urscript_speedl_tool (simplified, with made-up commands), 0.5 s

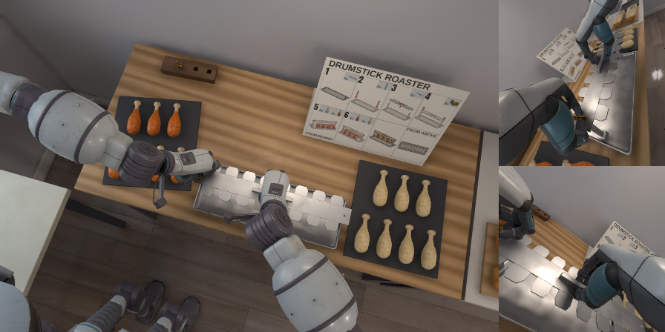R 67 1038 217, 5 100 2, 27 -3 96, 6, tips 21 45 152, 33 71 154, 10 71 154. L -139 1050 278, 0 100 0, -90 0 -44, 1, tips 24 -42 133, 27 -72 135, 9 -55 79. Base. Camera 1216, 0 96 28, 100 0 0

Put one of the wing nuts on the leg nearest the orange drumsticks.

right: speedl(in_tool([-0.001, 0.005, -0.027, -0.01, 0.00, 0.00]), a=5)
right: rq_move(255)
right: set_thumb([0.000, 0.000, 0.000])
right: set_index([0.000, 0.000, 0.000])
right: set_middle([0.000, 0.000, 0.000])
left: speedl(in_tool([-0.001, 0.000, -0.002, 0.00, 0.00, 0.00]), a=5)
left: rq_move(255)
left: set_thumb([0.000, 0.000, 0.000])
left: set_index([0.000, 0.000, 0.000])
left: set_middle([0.000, 0.000, 0.000])
set_base([0.000, 0.000, 0.000])
